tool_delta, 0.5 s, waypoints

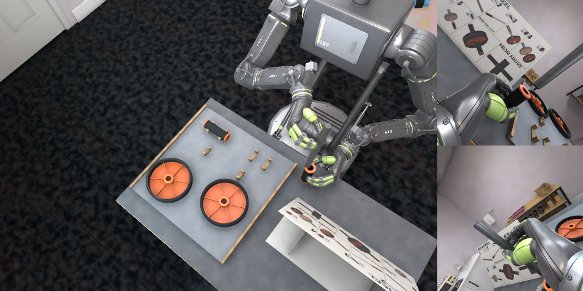R 207 852 425, 55 12 -83, -83 -7 -56, 14, tips 15 32 124, 22 60 125, 5 60 125, -13 59 122, -28 58 109. L 220 1089 422, -98 14 -10, -10 1 99, 26, tips 15 -25 124, 21 -66 125, 4 -67 125, -12 -66 121, -28 -63 109. Base. Camera 1156, -8 89 44, 100 8 0

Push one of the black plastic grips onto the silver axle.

R498497504500501500486t500533486i499485494m500487493r501497498l500500500 L500500500500500500485t501467488i499519494m501510496r500504499l500500500 B500500500
